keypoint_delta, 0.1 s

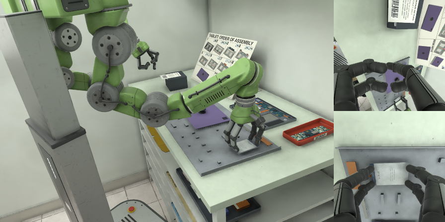R 209 510 710, -1 100 -1, -94 -1 -34, 63, tips 19 -38 147, 18 41 147, -18 41 147, -18 -40 147. L -114 362 1244, 49 87 -1, 86 -48 19, 0, tips 0 0 147, 18 -11 108, -18 -11 108, -18 11 109. Base. Camera 540, -6 45 89, 99 12 0

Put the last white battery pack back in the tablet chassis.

R500499500485499494513499505t500518496i500470493m500470493r500529493 L500500500t500500500i500500500m500500500r500500500 B500500500
